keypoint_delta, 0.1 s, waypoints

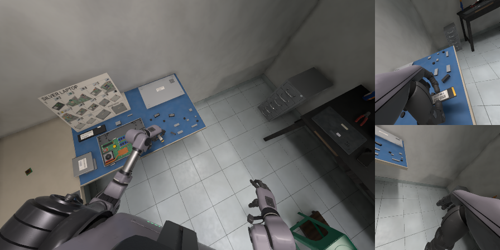R 335 733 -96, 0 100 0, 32 0 95, 96, tips 15 -12 123, 26 105 124, 5 106 125, -16 106 122, -40 102 103. L -191 837 237, 6 100 -7, -65 -2 -76, 8, tips 15 -28 108, 22 -59 110, 5 -45 64, -12 -43 57, -28 -39 52. Base. Head 19 69. Camera 1709, 0 93 36, 100 0 0

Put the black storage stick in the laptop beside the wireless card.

R500499500500501500501500500 L409503486508500510486500504t501496498i500504498m500500500r500500500l500500500 B500500500
